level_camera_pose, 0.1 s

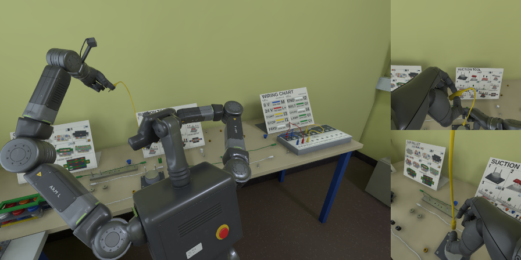R -293 500 820, -46 83 -31, -52 3 85, 18, tips 17 24 107, 17 70 108, 6 44 74, -10 40 66, -21 39 60. L -353 194 796, 55 76 34, 52 0 -86, 2, tips 18 -34 107, 19 -56 107, 7 -45 62, -10 -43 56, -22 -42 51. Base. Camera 1496, -3 46 89, 100 6 0
R427625455454583469448503585018t500500500i500500500m500500500r500500500l500500500 L412549449555576534552500414002t500500500i500500500m500500500r500500500l500500500 B500500500

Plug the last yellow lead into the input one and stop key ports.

R426625455454583469448503585018r499500500l501500499 L412549449555576534552500414000t501495498i500504498l501501501
